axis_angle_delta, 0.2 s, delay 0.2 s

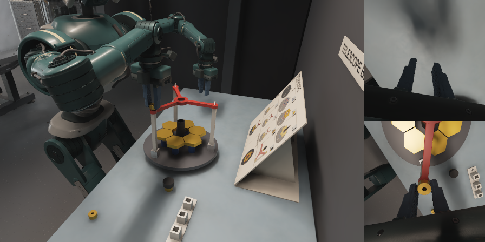R 306 -113 1036, 2 -1 -100, 98 -19 2, 23. L 358 318 911, 0 0 -100, 87 -50 0, 28. Base. Camera 622 -753 1382, -28 82 -50, 94 33 1

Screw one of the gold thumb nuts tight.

right position: 0.0 0.0 -0.1; rotation: 0.01 -0.02 -1.00 23.1; gripper: 0.0
left position: 0.0 0.0 0.0
base: 0.0 0.0 0.0
